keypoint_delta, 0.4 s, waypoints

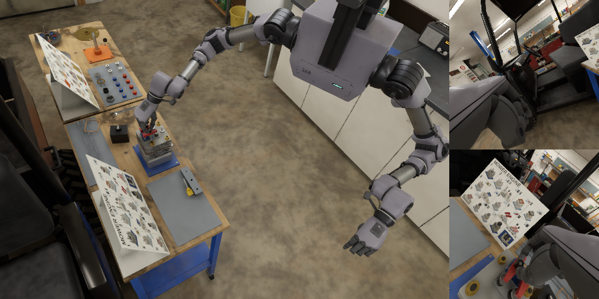R -242 1038 909, 1 100 0, -68 1 -73, 2, tips 15 34 123, 21 58 125, 5 44 65, -12 42 58, -28 40 52. L 502 976 381, -30 94 -18, 62 34 71, 0, tips 21 -44 80, 20 -47 125, 5 -44 74, -11 -40 66, -27 -37 60. Base. Camera 1256, 7 78 62, 100 -9 0

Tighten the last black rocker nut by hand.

R502500501501500489498500509t502509498i499490497m500501499r500501498l500501499 L500500500500500500501500500t500499500i500500500m500500500r500500500l500500500 B500500500
